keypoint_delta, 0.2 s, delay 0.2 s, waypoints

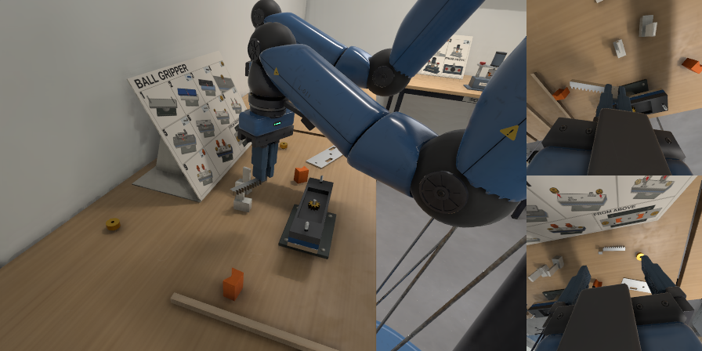R 11 269 813, 0 100 0, 30 0 95, 94. L 19 295 496, 0 100 0, 73 0 68, 11. Base. Camera 426, 3 52 85, 100 -6 0

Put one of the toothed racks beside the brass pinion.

R500500500 L552499510488499496514500504 B500500500
